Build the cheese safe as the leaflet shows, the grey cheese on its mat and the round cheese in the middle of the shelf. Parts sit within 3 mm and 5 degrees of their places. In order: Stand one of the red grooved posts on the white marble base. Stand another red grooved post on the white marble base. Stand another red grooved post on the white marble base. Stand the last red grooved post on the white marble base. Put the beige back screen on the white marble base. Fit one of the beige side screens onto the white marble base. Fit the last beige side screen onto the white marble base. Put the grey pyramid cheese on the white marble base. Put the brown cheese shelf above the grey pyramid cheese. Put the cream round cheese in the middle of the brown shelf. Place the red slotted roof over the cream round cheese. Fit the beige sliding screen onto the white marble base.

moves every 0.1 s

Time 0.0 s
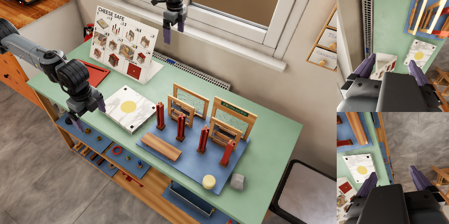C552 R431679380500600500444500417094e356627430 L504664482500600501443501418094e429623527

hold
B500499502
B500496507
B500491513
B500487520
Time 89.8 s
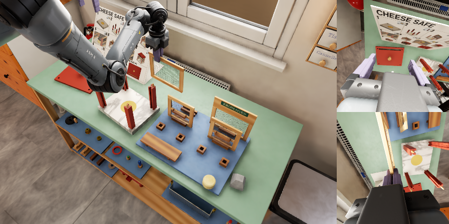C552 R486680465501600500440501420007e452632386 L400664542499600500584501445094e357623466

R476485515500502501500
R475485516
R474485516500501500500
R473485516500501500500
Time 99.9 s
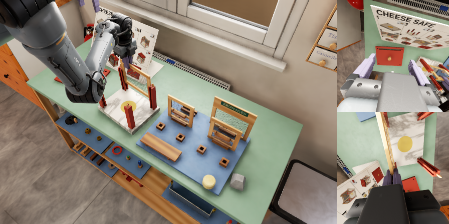C552 R453693466500600500436500423007e436636379 L400664542499600500584501445094e356623466

R501506500
R500506500
R500505501
R500505500
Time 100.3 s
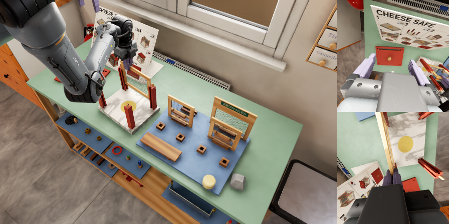C552 R453696467500600500436500423007e435636380 L400664542499600500584501445094e356623466

R500505500
R499505500
R499505500
R499505499
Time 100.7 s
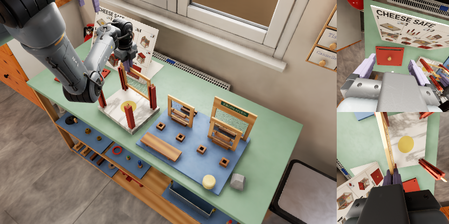C552 R452699466500600500436500423007e434636380 L400664542499600500584501445094e356623466

R500505499
R500506500
R500506501
R499505500
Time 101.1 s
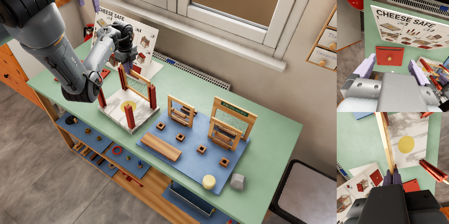C552 R452701466500600500436500423007e433636380 L400664542499600500584501445094e356623466

R500504500
R500505499
R500505499
R500505500
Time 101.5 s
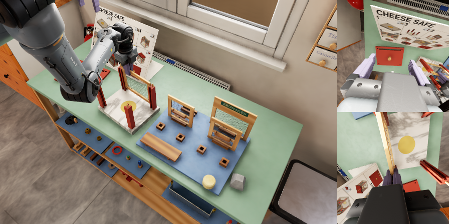C552 R452703466500600500436500423007e432636380 L400664542499600500584501445094e356623466

R500506500
R500506500
R501506500
R501506500
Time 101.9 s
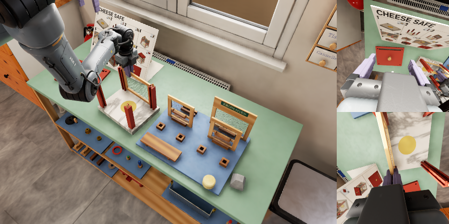C552 R453706466500600500436500423007e431636381 L400664542499600500584501445094e356623466

R501505500
R500504500
R500503500
R500503500
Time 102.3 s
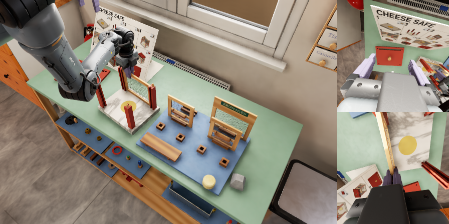C552 R453708466500600500436500423007e430636382 L400664542499600500584501445094e356623466

hold
hold
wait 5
R500501500500499500525
hold
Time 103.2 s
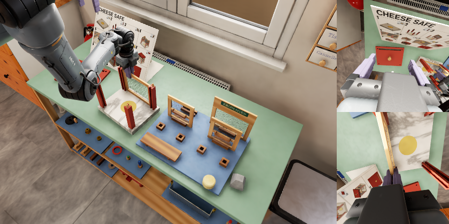C552 R453708466500600500436500423007e430636382 L400664542499600500584501445094e356623466

R500501499500500500500
hold
hold
hold
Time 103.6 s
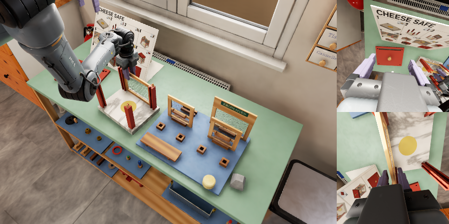C552 R453708466500600500436500423028e430636381 L400664542499600500584501445094e356623466

hold
hold
hold
R500494501
R500487500
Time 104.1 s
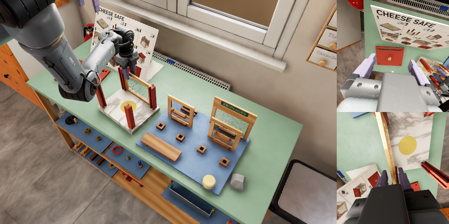C552 R453706466500600500436500423032e431636381 L400664542499600500584501445094e356623466

R500480500
R502475499
R507468497
R514467491
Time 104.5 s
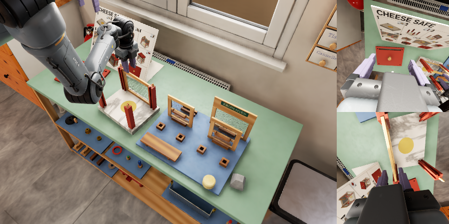C552 R455694465500600500436500423032e435636379 L400664542499600500584501445094e356623466

R522478484500499500500
R527493478500498500500
R531501475499498500500
R532502475499498500500
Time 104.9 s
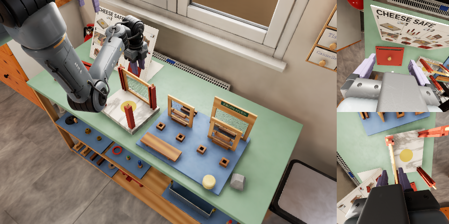C552 R467691456500600500438500421032e439638372 L400664542499600500584501445094e357623466

R534501477500498500500
R534500477500498500500
R534499478
R534499478500499500500
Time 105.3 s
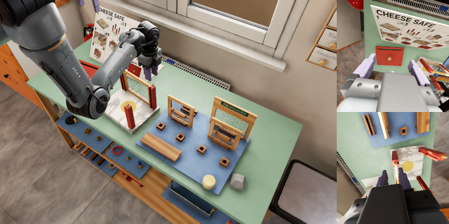C552 R480691447500600500440500420032e440638367 L400664542499600500584501445094e356623466

R535500478500498500500
R535500477
R534499476500498499500
R532500476
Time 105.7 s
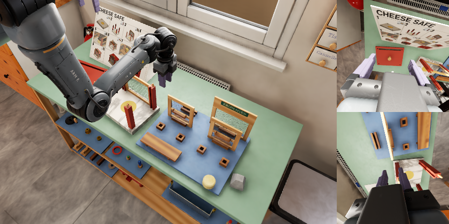C552 R495690437500600501442500418032e441638366 L400664542499600500584501445094e356623466

R530505476499498500500
R528513478
R519525486500499500500
R509536495
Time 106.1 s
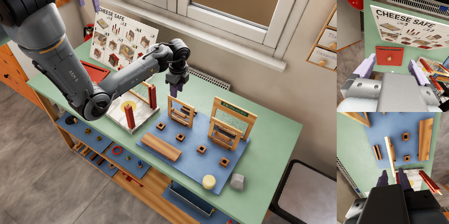C552 R507699428499600500444500417032e441638367 L400664542499600500584501445094e356623466

R503536500
R501530500
R501522500
R501514500
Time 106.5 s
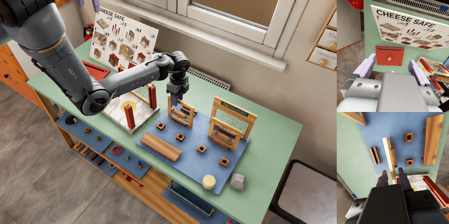C552 R508710428499600500444500417032e440638371 L400664542499600500584501445094e356623466

R502507500
hold
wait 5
R500500500500500500488
hold
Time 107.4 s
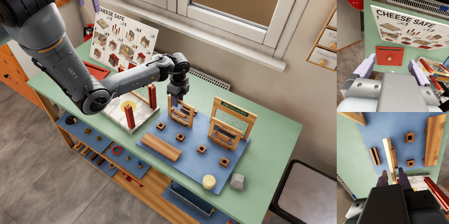C552 R508712428500600500444500417032e440637372 L400664542499600500584501445094e356623466

R501499500
hold
R501500500500500500480
Re501501496
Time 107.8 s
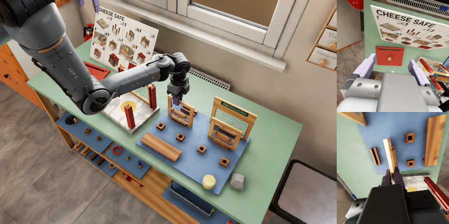C552 R509712428500600500444500417008e440637372 L400664542499600500584501445094e356623466

hold
hold
R499500500
hold
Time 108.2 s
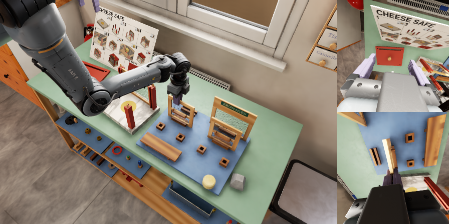C552 R509712428500600500444500417007e441638371 L400664542499600500584501445094e357623466

hold
hold
R500496500
R501492500
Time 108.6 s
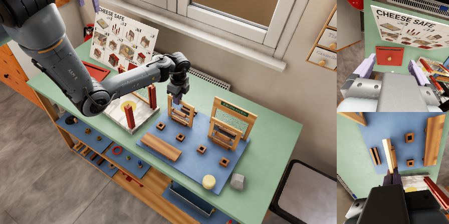C552 R508710428500600500444500417007e441638371 L400664542499600500584501445094e357623466

R501488499
R501485500
R500486500
R500489500
